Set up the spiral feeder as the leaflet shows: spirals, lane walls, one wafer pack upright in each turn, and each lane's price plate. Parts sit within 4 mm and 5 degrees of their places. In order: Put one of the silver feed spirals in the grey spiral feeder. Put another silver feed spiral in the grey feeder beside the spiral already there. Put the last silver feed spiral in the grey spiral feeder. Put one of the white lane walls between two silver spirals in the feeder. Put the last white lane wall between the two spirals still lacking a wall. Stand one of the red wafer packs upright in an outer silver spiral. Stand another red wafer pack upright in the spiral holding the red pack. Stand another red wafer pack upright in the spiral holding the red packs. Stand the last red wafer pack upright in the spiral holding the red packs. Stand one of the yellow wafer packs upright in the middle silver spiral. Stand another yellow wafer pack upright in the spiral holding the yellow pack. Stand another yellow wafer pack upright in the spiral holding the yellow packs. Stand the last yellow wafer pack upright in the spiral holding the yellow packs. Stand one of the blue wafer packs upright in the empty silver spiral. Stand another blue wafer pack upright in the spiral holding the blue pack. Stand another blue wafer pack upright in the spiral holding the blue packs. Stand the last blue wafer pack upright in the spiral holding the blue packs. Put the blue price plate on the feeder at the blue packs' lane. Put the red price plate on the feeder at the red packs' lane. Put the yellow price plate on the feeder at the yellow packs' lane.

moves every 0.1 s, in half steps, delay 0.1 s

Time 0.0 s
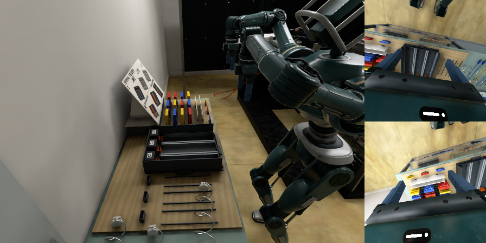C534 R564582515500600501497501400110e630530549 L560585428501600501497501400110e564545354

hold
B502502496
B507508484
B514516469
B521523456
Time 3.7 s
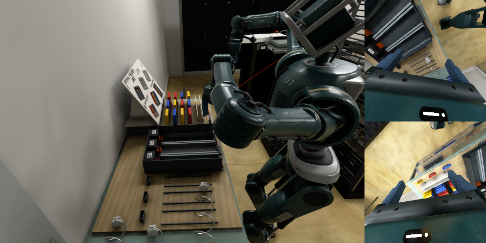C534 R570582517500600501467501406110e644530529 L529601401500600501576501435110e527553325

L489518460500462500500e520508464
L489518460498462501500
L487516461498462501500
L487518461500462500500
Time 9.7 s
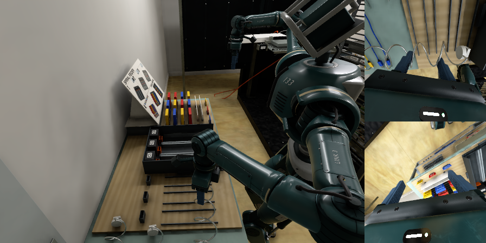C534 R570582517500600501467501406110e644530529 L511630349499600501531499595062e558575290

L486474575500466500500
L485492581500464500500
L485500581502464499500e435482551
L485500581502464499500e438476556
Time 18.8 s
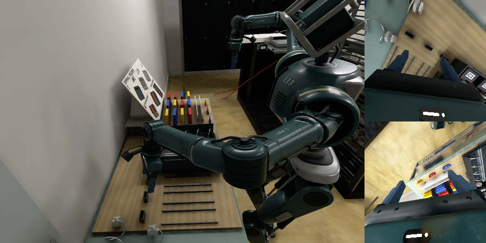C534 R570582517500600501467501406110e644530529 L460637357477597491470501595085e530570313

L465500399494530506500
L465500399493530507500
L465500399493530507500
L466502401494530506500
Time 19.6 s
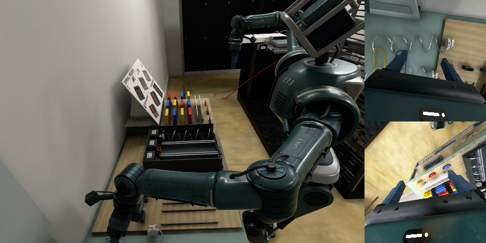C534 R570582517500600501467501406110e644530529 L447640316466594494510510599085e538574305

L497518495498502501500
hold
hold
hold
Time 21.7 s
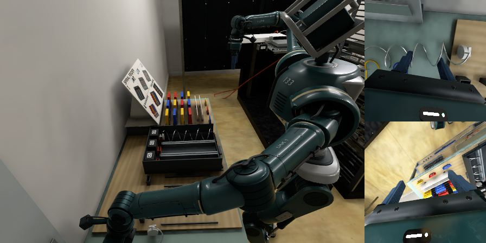C534 R570582517500600501467501406110e644530529 L440654314465594496512509599063e531580312

L500488500
L500468500500500500493
L500438500
L501412502500500500504
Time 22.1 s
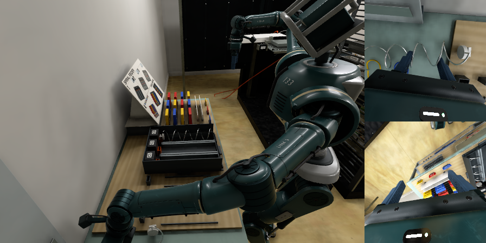C534 R570582517500600501467501406110e644530529 L440650314465594496512509599062e532578310

L507402515500494500500
L517408539500486500500
L526434564500478500500
L536466584500470500500
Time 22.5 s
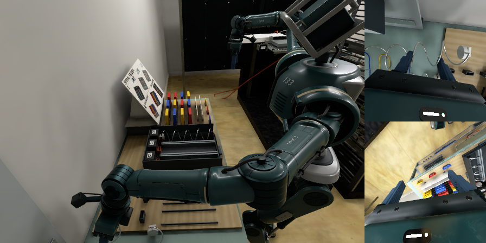C534 R570582517500600501467501406110e644530529 L443630319465594493505509599062e535571307

L543490594500466500500e494482509
L543498598500466500500e487484517
L544500600502466499500e479486527
L544500600502466499500e475488535
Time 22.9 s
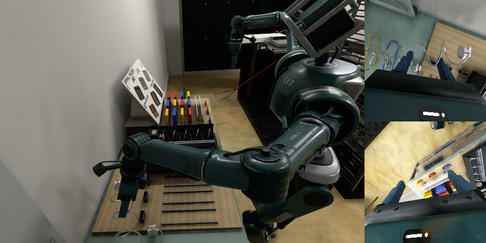C534 R570582517500600501467501406110e644530529 L452628339468593484481510598062e533567311

L545500597500464500500e472488541
L545500597500464500500e471490547
L543500598502466499500e467490556
L544500600502466499500e467490564
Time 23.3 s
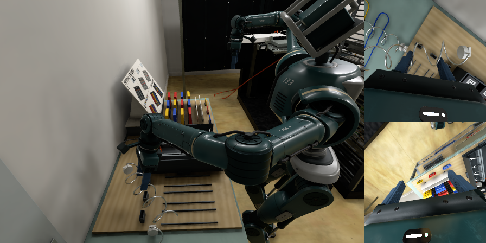C534 R570582517500600501467501406110e644530529 L462628363474594476453510588062e526565321

L546500599500464500500e468490570
L546500599501464502500
L544500600501466502500
L546500599502466499500
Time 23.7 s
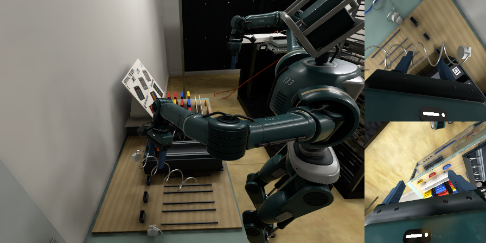C534 R570582517500600501467501406110e644530529 L472628385481594470432509573062e519564337

L546500599502466499500
L546500599500466500500
L544500600501466502500
L544500600501466502500
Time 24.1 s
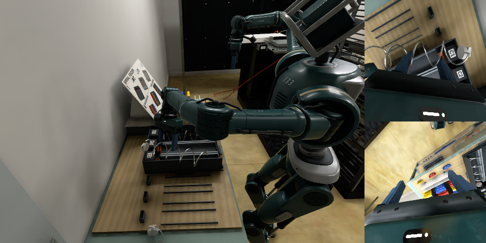C534 R570582517500600501467501406110e644530529 L482628407490594467416510553062e516565356

L546500599500466500500e504504597
L546500599500466500500e511504597
L538506583501472502500
L524520553501482502500
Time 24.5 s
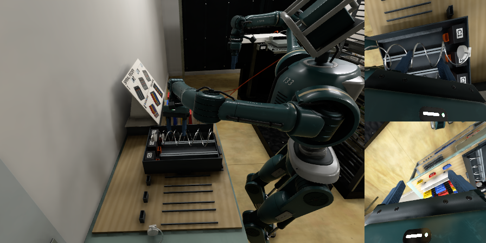C534 R570582517500600501467501406110e644530529 L490628426498594465406510533062e517567376

L512522526
L504512510502498499500
hold
hold
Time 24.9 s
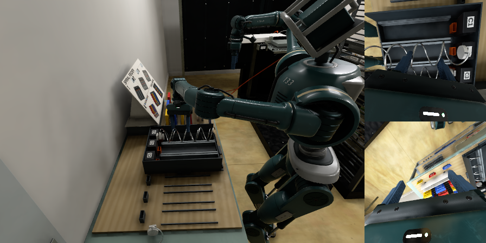C534 R570582517500600501467501406110e644530529 L493632431500594466404510527062e518569380

hold
L500500500498500501500
hold
hold
hold
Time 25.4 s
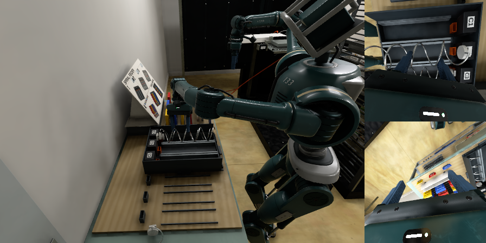C534 R570582517500600501467501406110e644530529 L493632431500594465404510527062e518569380

L500514500
L499530503498500501500
L499546503
L498554504
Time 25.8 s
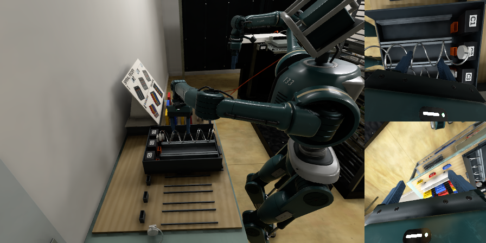C534 R570582517500600501467501406110e644530529 L493636431500594465404510527062e518572381

L498546501
L500532500500500500500
L500514500
L500504500
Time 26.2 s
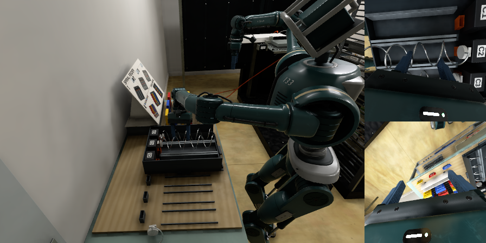C534 R570582517500600501467501406110e644530529 L492645431500593464404510527062e518576382

hold
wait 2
L500502500
L501506502
L501510502499500498500
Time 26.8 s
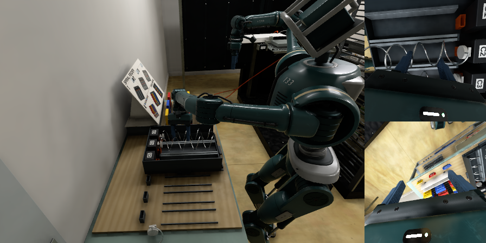C534 R570582517500600501467501406110e644530529 L492646431500593465404510527062e518576382

L501510502
L500510500
L499510498
L500510500
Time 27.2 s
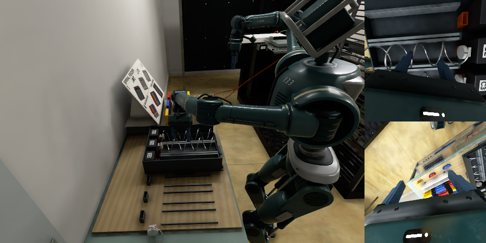C534 R570582517500600501467501406110e644530529 L492648431501593464404511527062e519578383

L500510500
L501510502
L499510503
L499508503
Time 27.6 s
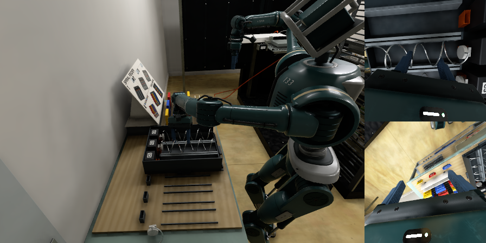C534 R570582517500600501467501406110e644530529 L493650432501593464404511527062e519579384

hold
hold
L500500500500500500500
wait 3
L500500500500500500514
L500500500500500500510
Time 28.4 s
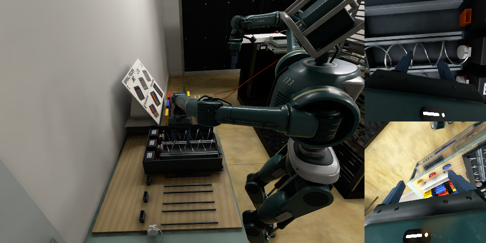C534 R570582517500600501467501406110e644530529 L492651432501593464404511526062e519579384

hold
hold
L499494503
L499476510
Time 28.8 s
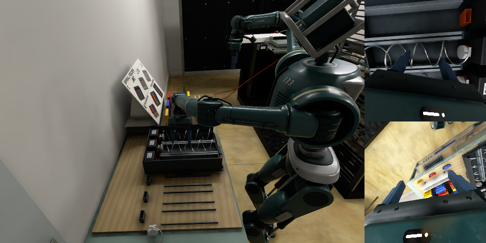C534 R570582517500600501467501406110e644530529 L492650432501593464404511526072e519579384

L500452512
L501426502502504499500
L497424476503510498504
L487452435506520494500
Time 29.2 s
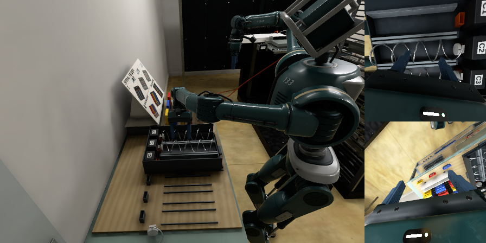C534 R570582517500600501467501406110e644530529 L492639433500594465405511529072e518572381

L481484406507528493500
L479500395509532492500
L480502397508534490500
L482502396506534491500
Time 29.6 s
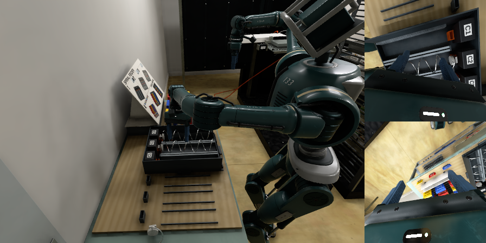C534 R570582517500600501467501406110e644530529 L489635413498596471414513549076e515569356

L482502396506532491500
L482502396509532492500
L480502397509532492505
L482502396508534490500
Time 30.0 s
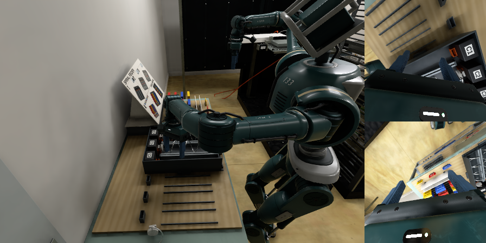C534 R570582517500600501467500406110e644530529 L485635390496597478429513569078e520569333

L483502397508534490500
L482500396509532492500
L482500396507532493500e542502428
L482502396507534493500e542500438
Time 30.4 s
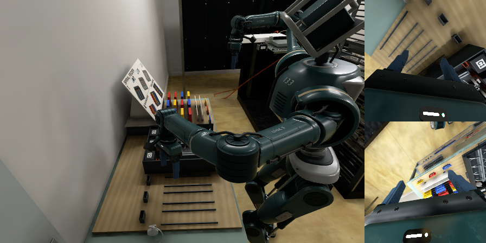C534 R570582517500600501467501406110e644530529 L481635368498599485449512585081e529570315

L483502397508534490500
L483502397508532490500
L482502396509532492505
L483502395509534492500
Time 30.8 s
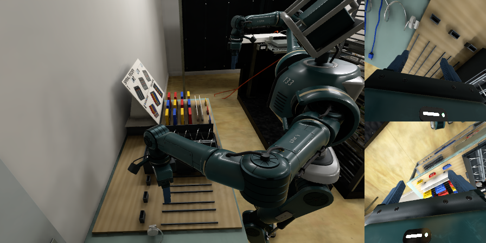C534 R570582517500600501467501406110e644530529 L476636342501600493475507597081e538572305

L483500395507534493503
L482500396507534493500
L483502397509534492500
L484508399509534492500
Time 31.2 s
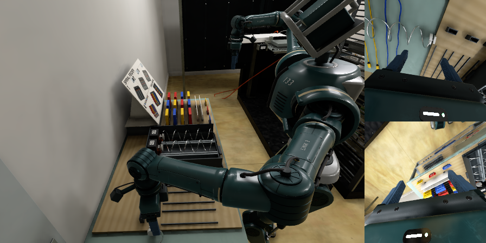C534 R570582517500600501467501406110e644530529 L473636322505600498497502600084e542573301

L486516414506528494500
L490530447502518496500
L495534477502508499504
L498522494
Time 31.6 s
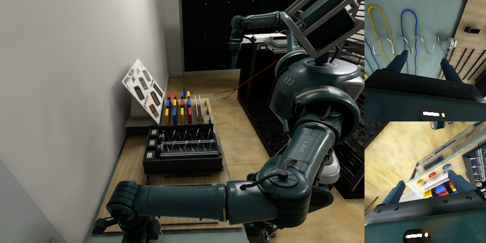C534 R570582517500600501467501406110e644530529 L471641307509600501514498599085e541575302

L500506500498500501497
hold
hold
hold
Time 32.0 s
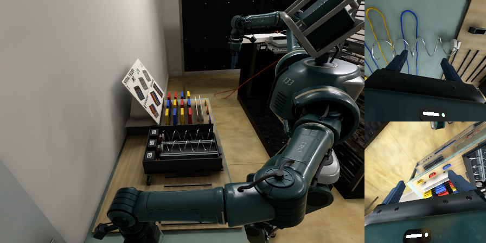C534 R570582517500600501467501406110e644530529 L471642307508600501515498599085e541576302

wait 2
L498514497
L497528495501502502500
L498538497
L499542498e494506506
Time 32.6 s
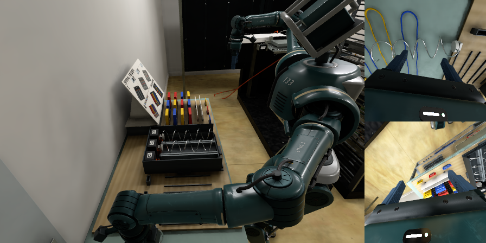C534 R570582517500600501467501406110e644530529 L471646306508600501515498599085e540577302

L500538500
L502530499
L502518499
hold
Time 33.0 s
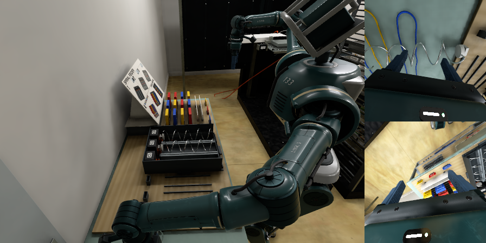C534 R570582517500600501467501406110e644530529 L471654306508600501515498599085e539578304

L500500500
hold
L500500500500500500471
hold
hold
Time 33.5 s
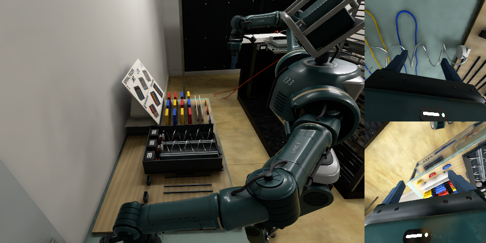C534 R570582517500600501467501406110e644530529 L471654306508600501515498599080e539578304

hold
hold
hold
L500496500
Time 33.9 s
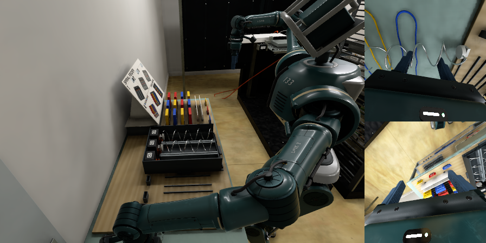C534 R570582517500600501467501406110e644530529 L471654306508600501515498599062e539578304

L500478500500500500493
L500454500500500500504
L501424502
L503406508500496500500
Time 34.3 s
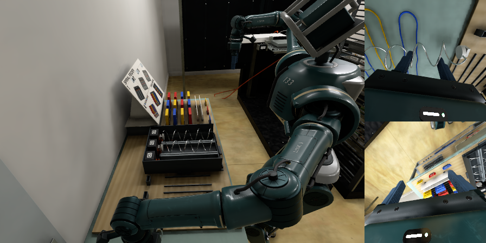C534 R570582517500600501467501406110e644530529 L471645306508600501515498599062e541576302

L506406529500488500500
L513422554500478500500
L517454576500470500500
L521482589502464499500
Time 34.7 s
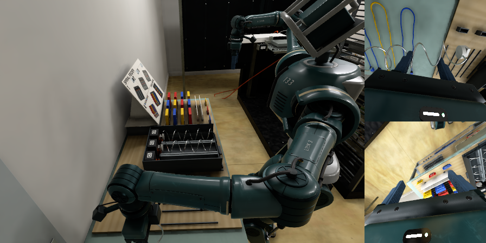C534 R570582517500600501467501406110e644530529 L473628317507600501500498600062e543572300

L519496594502462499500e496494505
L519500594502462499500e489494509
L519500594502462499500e489492512
L520500596503462501500
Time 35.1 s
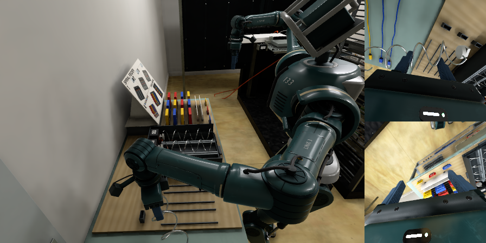C534 R570582517500600501467501406110e644530529 L478628340506600505469498595062e541570302

L519500594501462502500
L521500593500462500500
L521500593502462499500
L519498594502464499500
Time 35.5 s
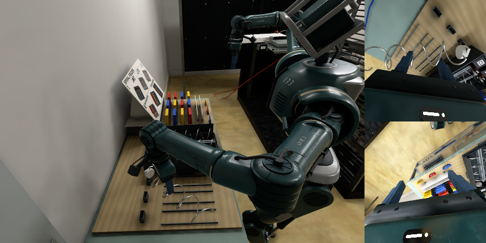C534 R570582517500600501467501406110e644530529 L481628357505600506446497584062e537570306

L519500594501462502500
L519500594501462502500
L519500594502462499500e468488544
L519498594502462499500e469482548
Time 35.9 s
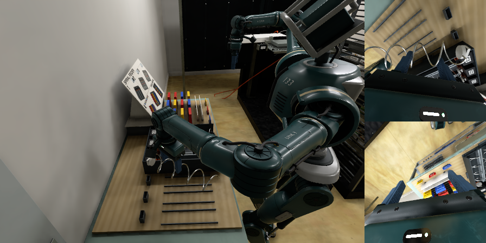C534 R570582517500600501467501406110e644530529 L485628378503600508425497566062e530568314

L519498594501462502500
L521500593501462502500
L521500593503462501500
L518502588502464499500
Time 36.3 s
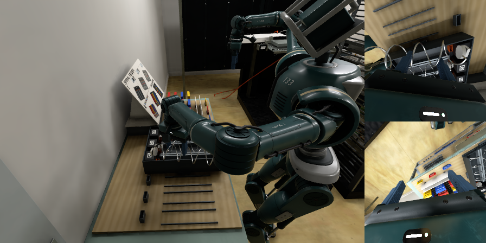C534 R570582517500600501467501406110e644530529 L490628398500600509409497542062e523566326

L512512564500474500500
L507522538500484500500
L503518517
L500506504501498502500
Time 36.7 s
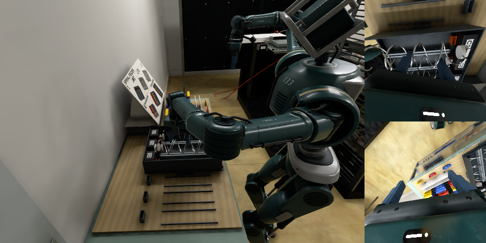C534 R570582517500600501467501406110e644530529 L492631408500600509404497529062e520567334

hold
hold
hold
L499514498
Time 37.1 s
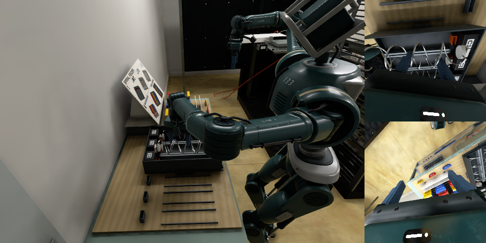C534 R570582517500600501467501406110e644530529 L492631408499600509404497529062e520567334

L498530497497500499500
L498546497
L499552498
L501546497
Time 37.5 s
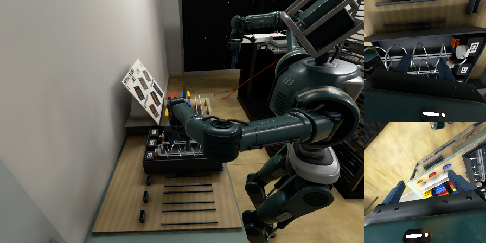C534 R570582517500600501467501406110e644530529 L491642408500600508404498529062e519571335

L500530500
L500514500
hold
hold
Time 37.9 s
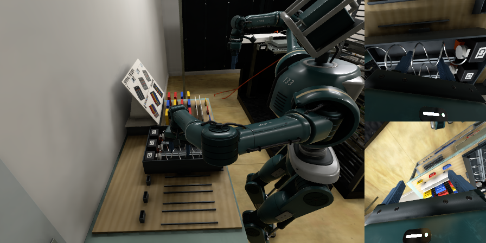C534 R570582517500600501467501406110e644530529 L491645407500600508404497529062e519573335

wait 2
L500502500
L500506500500502500500
L500510500
L500512500
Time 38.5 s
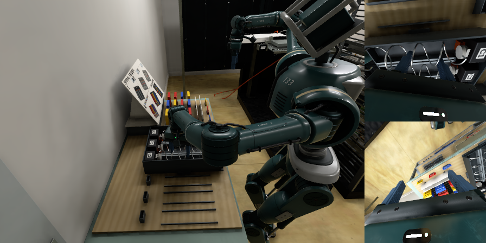C534 R570582517500600501467501406110e644530529 L491646408500600508405498530062e519573335

L500510500
L500510500
L500510500
L501512502
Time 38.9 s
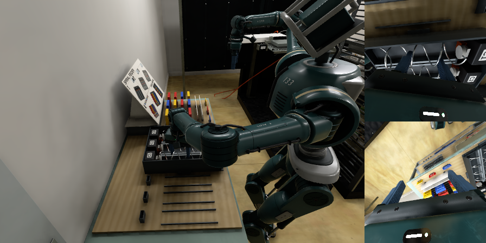C534 R570582517500600501467501406110e644530529 L491648408500600508405497530062e519574336

L499510503
L499510503
L499508503
hold
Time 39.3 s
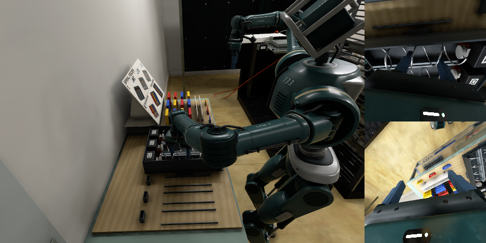C534 R570582517500600501467501406110e644530529 L491650408500600507404498529062e518575336

hold
hold
L500500500500500500500
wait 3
R500500500500500500460 L498500501500500500515
R500500500500500500460 L498500501500500500510
